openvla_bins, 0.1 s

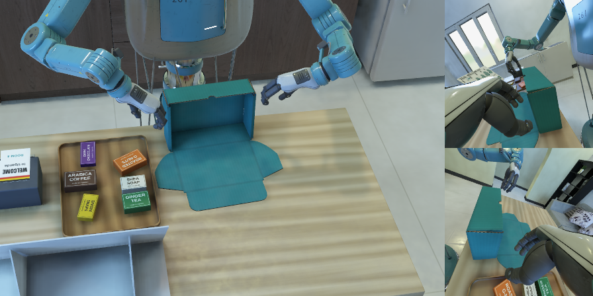R -197 -79 1791, -3 48 88, 93 34 -15, 41, tips 15 19 124, 21 75 126, 4 75 125. L 143 -140 1861, -43 45 78, 84 -11 53, 41, tips 15 -19 124, 22 -75 125, 4 -75 125. Base. Camera 2222, 5 -68 -73

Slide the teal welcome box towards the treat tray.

136 125 129 137 116 112 109 128 128 128 128 128 128 128 128 128 118 130 127 137 145 130 108 128 128 128 128 128 128 128 128 128 128 128 128
